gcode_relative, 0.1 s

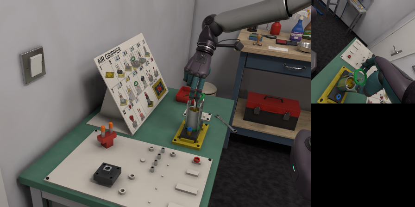R 490 -26 170, 10 0 -99, 0 100 0, 46, tips 15 15 124, 24 77 125, 6 75 125, -10 42 56, -22 41 52. Base. Camera 344 881 588, 27 -85 -46, -94 -33 6

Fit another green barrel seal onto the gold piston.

G91 G1 X0.0 Y-1.1 Z-0.7 A0.0 B0.0 C0.0 S31.0
